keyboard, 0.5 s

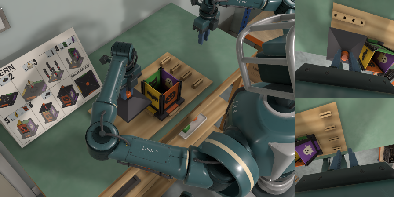R 223 848 970, 0 100 0, 70 0 71, 22. L -83 867 697, 0 100 0, 70 0 72, 23. Base. Camera 1050, -1 79 61, 100 1 0

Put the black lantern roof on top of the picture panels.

L> d74 r36 w53 x23
